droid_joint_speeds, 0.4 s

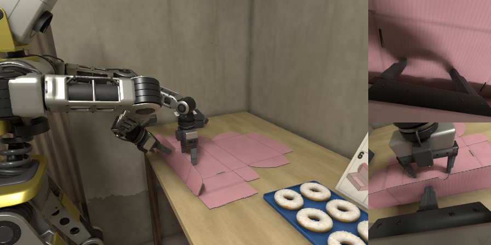R joints 84 0 -123 100 -154 78 -60, 457 50 52, 77 6 -64, 8 -100 0, 0. L joints 78 6 -101 52 88 -72 47, 542 48 15, 1 0 -100, -1 -100 0, 110. Torso joints 425. Base. Camera 238 -848 477, 29 90 -32, 94 -33 -5

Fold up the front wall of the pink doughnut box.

[0.02, -0.01, 0.01, 0.26, 0.00, 0.24, 0.11, 1.00, 0.00, 0.00, 0.00, 0.00, 0.00, 0.00, 0.00, 0.00, 0.000, 0.000, 0.000, 0.000]
